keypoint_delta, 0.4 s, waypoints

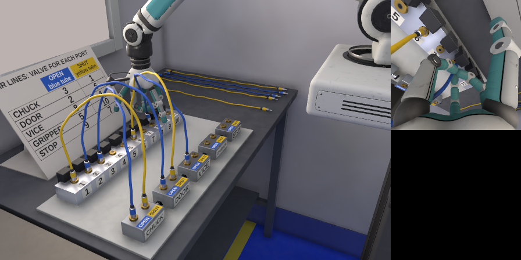R -168 483 1032, 1 100 -1, 47 0 88, 2, tips 0 -7 133, 92 -30 144, 5 6 131, -10 8 134, -93 -30 143. Base. Camera 1442, 0 47 88, 100 1 0

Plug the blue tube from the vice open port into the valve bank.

R504491498503501503498501495t500512489i499500501m494492492r512489488l501500500 B500500500
